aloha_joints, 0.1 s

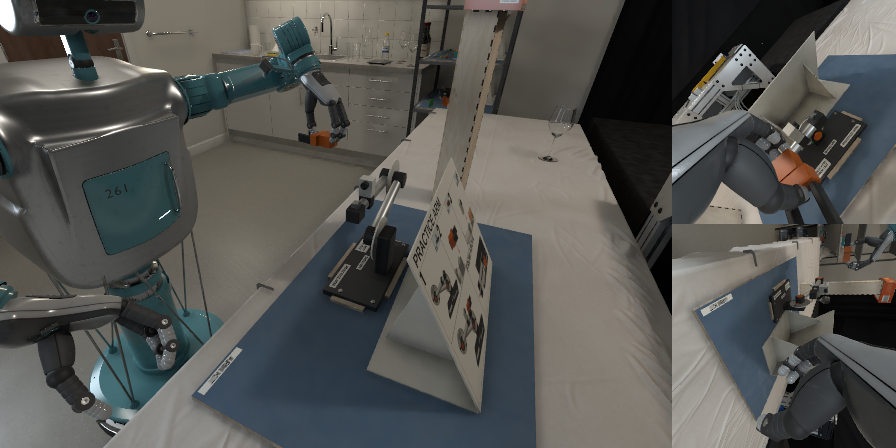R joints 104 79 -91 114 99 -34 -71, 569 -300 211, 70 -6 -71, 8 100 0, 55, tips 16 12 124, 21 82 125, 5 81 125. L joints 116 75 -73 126 85 -84 43, 473 294 311, 0 0 -100, -99 17 0, 45, tips 16 -17 124, 21 -77 125, 4 -77 125. Torso joints 190. Base. Camera 865 -396 558, -39 75 -53, 88 47 1
[2.023, 1.302, -1.268, 2.203, 1.481, -1.470, 0.748, 0.47, 0.016, -0.017, 0.124, 0.021, -0.077, 0.125, 0.004, -0.077, 0.125, 1.814, 1.379, -1.593, 1.998, 1.736, -0.596, -1.238, 0.57, 0.016, 0.012, 0.124, 0.021, 0.082, 0.125, 0.005, 0.081, 0.125, 0.190, 0.000, 0.000, 0.000]

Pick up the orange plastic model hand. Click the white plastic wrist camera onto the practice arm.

[2.028, 1.241, -1.279, 2.213, 1.420, -1.526, 0.897, 0.31, 0.018, -0.044, 0.118, 0.020, -0.058, 0.121, 0.004, -0.068, 0.123, 1.813, 1.379, -1.593, 1.998, 1.737, -0.596, -1.239, 0.57, 0.016, 0.011, 0.124, 0.021, 0.082, 0.125, 0.005, 0.082, 0.125, 0.190, 0.000, 0.000, 0.000]
